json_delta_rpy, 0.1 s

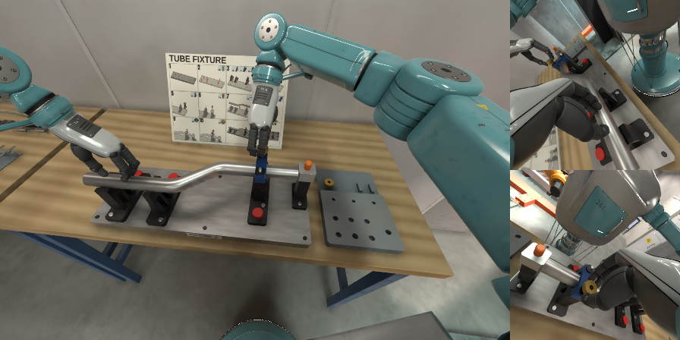R 496 -90 1029, -1 2 -100, -88 48 1, 24, tips 15 27 125, 21 66 125, 4 65 125. L 487 251 1009, 3 17 -99, 19 97 17, 30, tips 15 -24 125, 24 -70 125, 6 -69 125. Base. Camera 154 -13 1337, 66 -11 -75, -17 -99 0

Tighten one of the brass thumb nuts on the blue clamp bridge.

{"right": {"rotation": {"roll": 0.0, "pitch": 0.1, "yaw": -0.4}, "grip": 0.06, "thumb": {"thumb_x": 1.7, "thumb_y": 13.6, "thumb_z": -5.4}, "index": {"index_x": -0.5, "index_y": -8.7, "index_z": -2.5}, "middle": {"middle_x": 0.0, "middle_y": -4.3, "middle_z": -1.6}}, "left": {"grip": 0.34}}
